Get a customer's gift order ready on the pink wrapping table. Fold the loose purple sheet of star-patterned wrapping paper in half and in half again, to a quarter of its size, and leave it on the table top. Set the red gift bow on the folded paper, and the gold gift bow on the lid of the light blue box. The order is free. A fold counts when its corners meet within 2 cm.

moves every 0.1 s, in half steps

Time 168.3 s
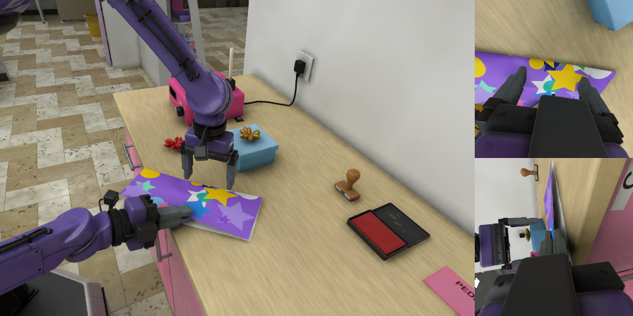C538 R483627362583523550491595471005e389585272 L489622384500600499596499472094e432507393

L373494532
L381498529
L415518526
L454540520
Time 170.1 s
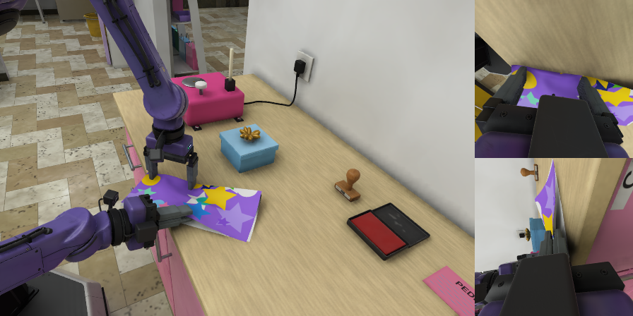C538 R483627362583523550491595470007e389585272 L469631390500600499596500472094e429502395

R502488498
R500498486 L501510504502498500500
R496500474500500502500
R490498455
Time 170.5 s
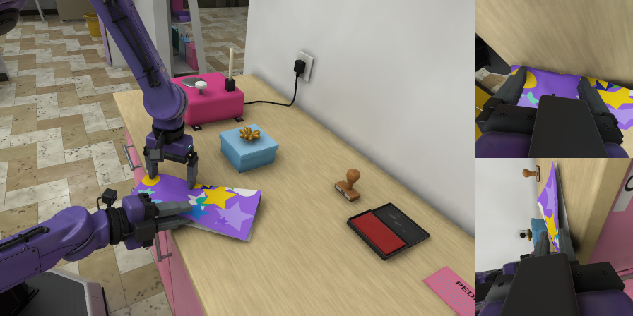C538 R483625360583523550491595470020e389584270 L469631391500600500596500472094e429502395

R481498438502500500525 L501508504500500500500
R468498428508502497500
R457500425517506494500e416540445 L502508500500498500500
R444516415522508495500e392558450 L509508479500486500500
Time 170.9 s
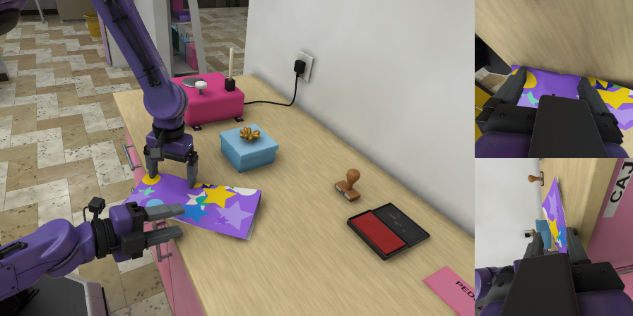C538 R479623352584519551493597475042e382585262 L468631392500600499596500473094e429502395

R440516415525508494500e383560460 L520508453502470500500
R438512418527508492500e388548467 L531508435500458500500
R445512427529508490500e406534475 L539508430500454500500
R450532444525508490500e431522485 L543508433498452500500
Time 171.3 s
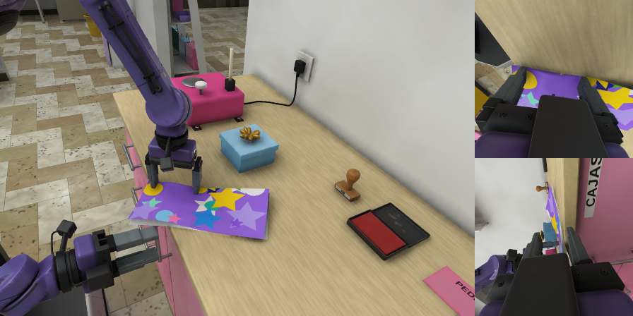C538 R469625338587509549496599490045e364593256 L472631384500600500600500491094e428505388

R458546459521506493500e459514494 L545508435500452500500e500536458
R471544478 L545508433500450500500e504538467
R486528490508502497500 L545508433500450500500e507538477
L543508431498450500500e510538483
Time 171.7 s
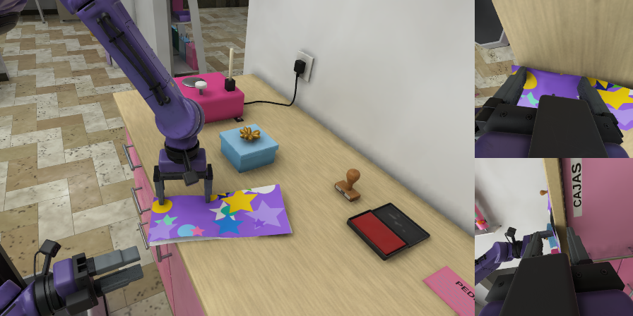C538 R463631333588501547499600499045e359595255 L479631374500600501599500517094e428510382

L541508432498452498500e510538483
L533508433498456498500e508534485
L517508435500460500500e504528485
L488508439500472500500e494510487
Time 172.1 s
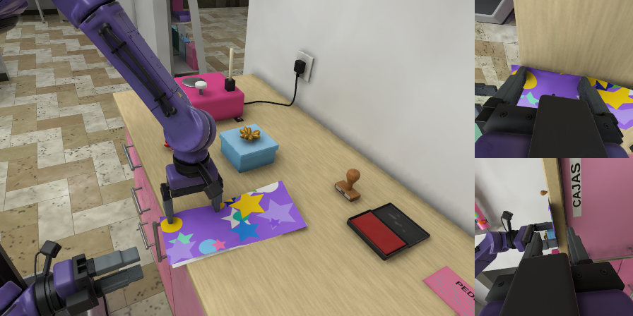C538 R463631333588501547500600499045e359595256 L485631363500600500591500541094e429515380

L461508449e486492488
L457508464e484486490
L469502480e492488497
L485478492e493476509
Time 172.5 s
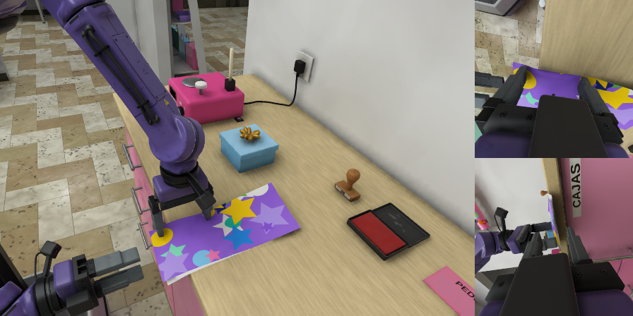C538 R463631333588501547500600499045e359595256 L480631357501600500588499547094e427514378

L495452497e490464516
R500500500 L500450500
hold
L496486501
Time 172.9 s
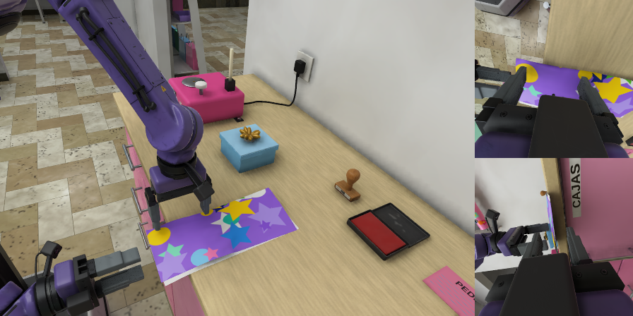C538 R463631333588501547500600499045e359595255 L479624357500600500588500547094e426509380

hold
hold
hold
L501488504497512492460
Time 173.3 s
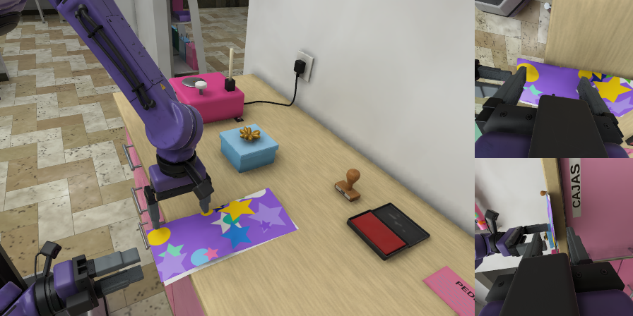C538 R463631333588501547499600499045e359595255 L479624356500600500588500547094e425509380

R502500502 L501476506496524482460
R518498512 L499464510492534475460
R536498523502498500500 L498462512492536473466
R551498531 L498462516492538475500
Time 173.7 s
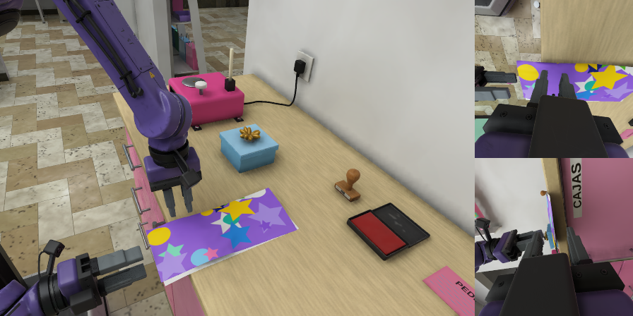C538 R466631334588500547500600500045e361596257 L479620358511599496594491534020e422502382

R557500534 L501468522492538475500
R559500534 L500474526492538475500
R555500533 L498480531492538473500
R540500523 L496484533492538473500
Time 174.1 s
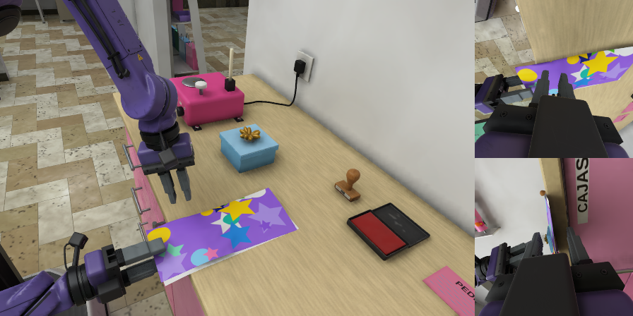C538 R475631340588500548500600500045e369596263 L479615362523597488597478514020e420495389

R522500513 L499488535490538473500
L499492536490538475500
R502500502500500500460 L499496536490538475500
R500500500500500500460e494506503 L499496536492538475500
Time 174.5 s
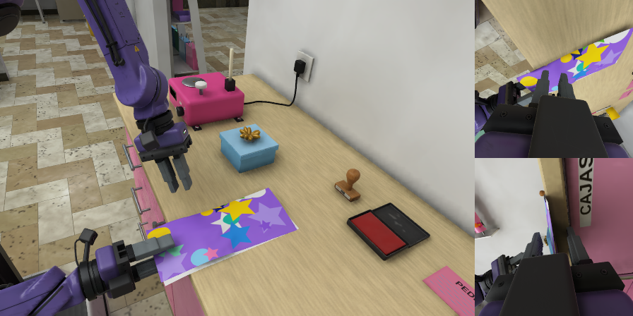C538 R478631341588500547500600500041e371596265 L479613367534591477593465495020e423491402

R500500498500500500460 L497498537492536473500
L497496537492536473500
R500498498 L495496537492536473500
L497496535492538475500
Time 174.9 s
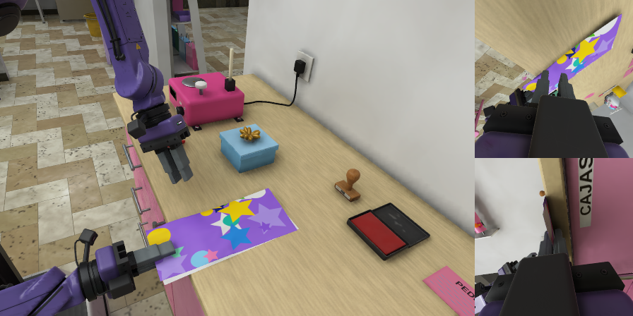C538 R478631341588500547500600500006e371597265 L478613373541585466584450479020e426492417

L496498533492536475500
L497498525494526483500
hold
hold
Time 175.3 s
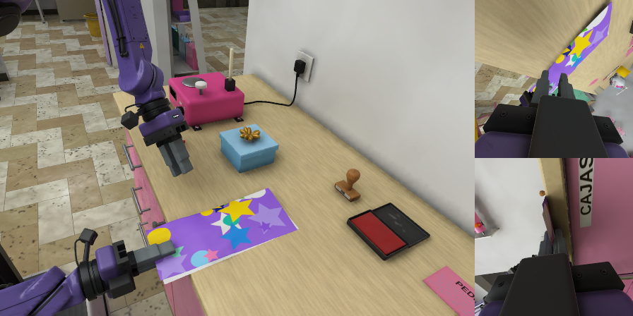C538 R478631341588500547500600500006e371597265 L478612378544578456574441468020e427495432

hold
hold
L500500500500500500500
hold
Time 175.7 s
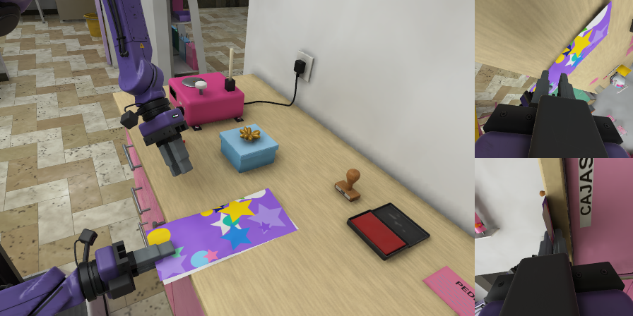C538 R478631341588500547500600500006e371597265 L478612377544578456573441467020e427495432

hold
hold
hold
hold
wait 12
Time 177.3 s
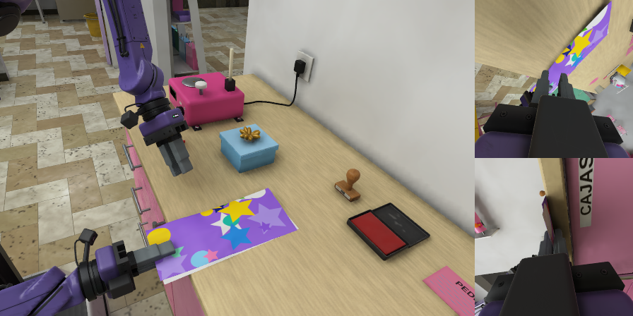C538 R478631341588500547500600500006e371597265 L478612378544578456573440467020e427496432

hold
hold
hold
hold
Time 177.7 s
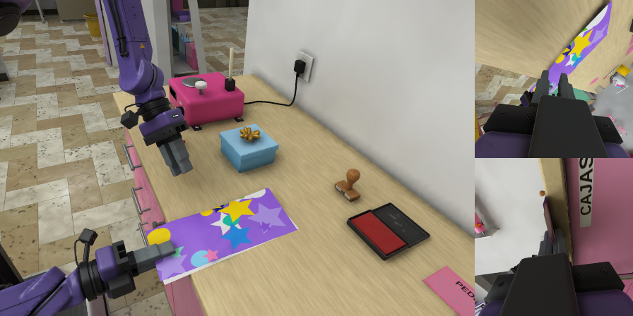C538 R478631341588500547500600500006e371597265 L478612378544578456573440467020e427496432

hold
hold
hold
hold
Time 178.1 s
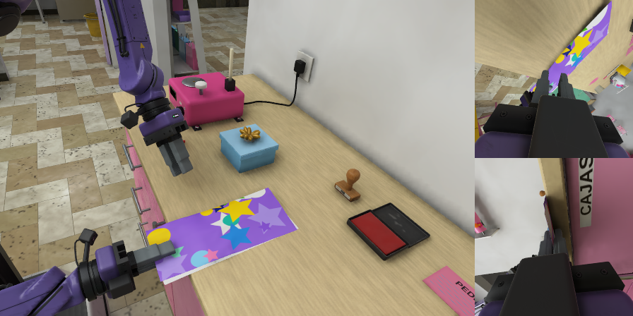C538 R478631341588500547500600500006e371597265 L478612378544578456573440467020e427496432

hold
hold
R502488502495500509500
R504472501492500515500
R506456503489500522500e495488478
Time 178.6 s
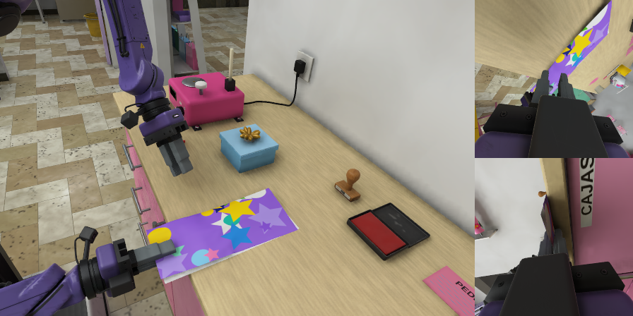C538 R478630341588504547496600498006e370597265 L478612378544578456573440467020e427496432

R505444507487498526500e536442455
R507438507486498530500e576390439
R507436507483498535500e601350440
R508438503479498541500e605326453
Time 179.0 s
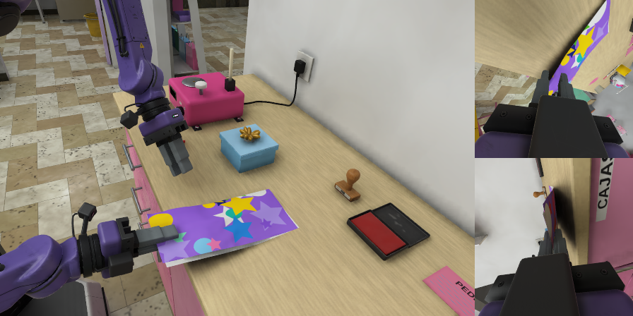C538 R479620343586520547482598491006e378585257 L478612378544578456573440467020e427495432

R508432503476500544500
R510428503476500546500
R513424504476500544500
R515420506476500544500
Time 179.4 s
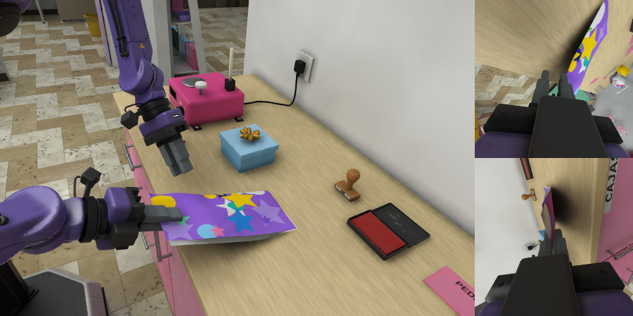C538 R481609343578544543461590479006e393555255 L478612378544578456573440467020e427496432

R517416506478500543500e545300562
R517410506478502543500e526314573
R517404504478502543500e513344577
R515396506477502541500e504378572
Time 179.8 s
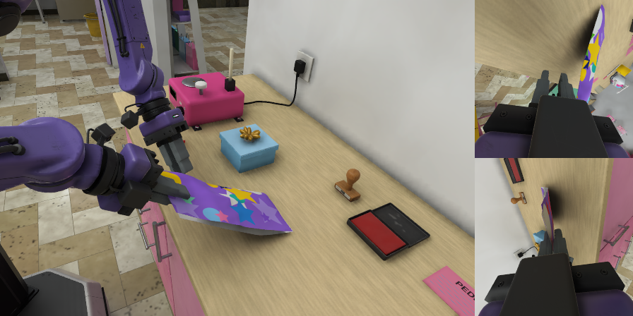C538 R484595344566566536441575469006e399525265 L478612378544578456573440467020e427495432

R511388507479502541500
R505384509480500543500
R503380510482500543500
R503376510482498543500
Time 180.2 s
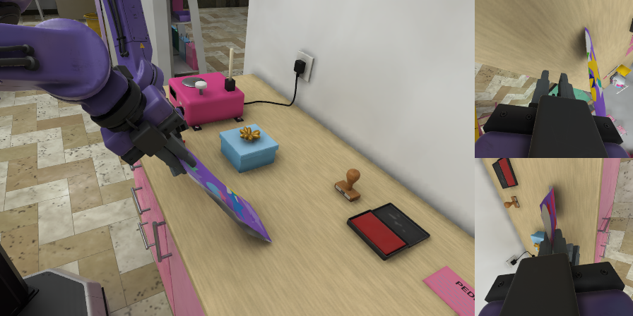C538 R486577345549583526426555462006e399513275 L478612378544578456573440467020e427495432

R501396508485498534500
R499432506
hold
hold
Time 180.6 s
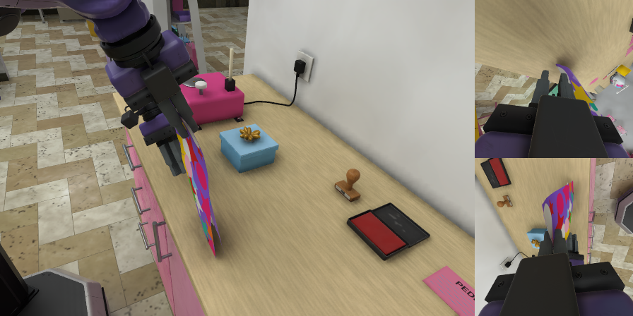C538 R486564346536591520419541458006e400509284 L478612378544578456573440467020e427495432

hold
R500500498
R513508506502500498500
R535522519503500494500
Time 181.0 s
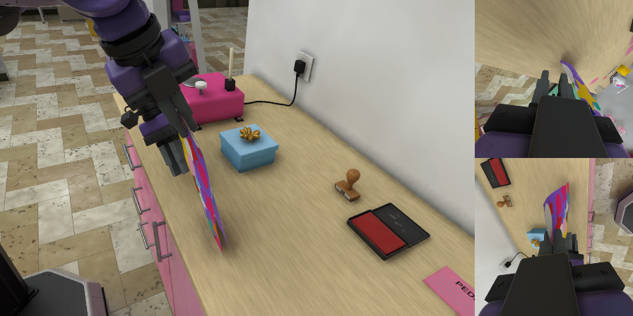C538 R486564346536591520419541458006e400509284 L478612378544578456573440467020e427495432

R559536530505500489500
R572546536508500485500
R576550540509500481500 L502502500500504498487
R576552540511500478500 L502506500499510492500
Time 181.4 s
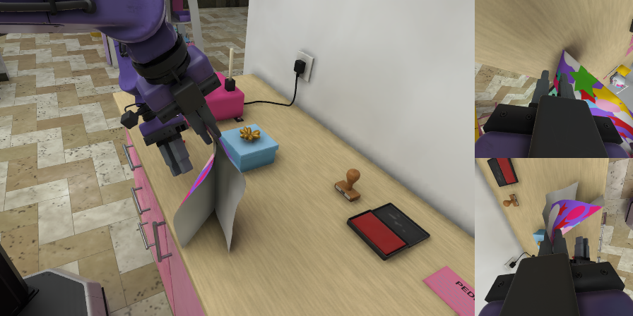C538 R496570351541588524422548459006e404516290 L478612378544578456573440467019e427495432

R574554540513500476500 L502508498496516488500e512522527
R572558538513500474500 L502512498496520484500
R568564537513500474500 L504512499494522485500
R563568534513500474500 L504512499496522484500
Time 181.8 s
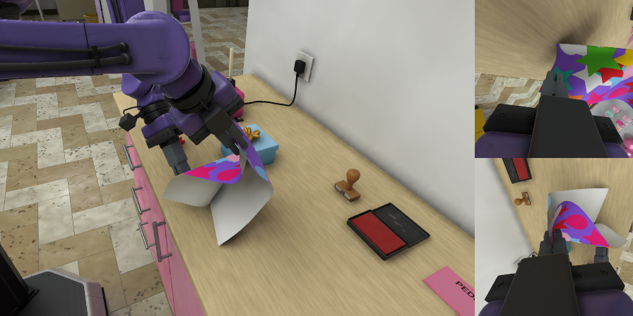C538 R508579357552580529429560463006e408527297 L478614377545574450565435461004e429499437

R559572530514500472500 L506510499496522484500
R557574530516500471500 L504510497496522484500
R552576527516500470500 L504510497494522485500
R548578526516500468500 L504510497494522485500
